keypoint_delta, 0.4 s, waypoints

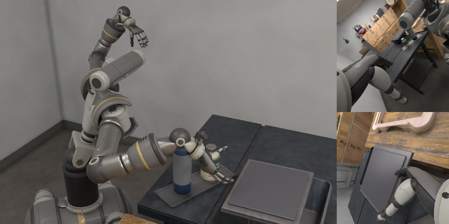R 206 806 1185, 90 22 39, 11 74 -66, 81, tips 12 -17 100, 17 97 100, 3 97 101, -11 97 98, -23 94 81. L -175 671 2129, 14 98 -16, -64 21 74, 81, tips 13 10 103, 18 -89 104, 3 -90 105, -11 -90 102, -24 -88 86. Camera 1049, 0 45 89, 100 1 0

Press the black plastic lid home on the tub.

R566470485457589534484526492t500499500i500500500m500501500r500501499l500501500 L501500500
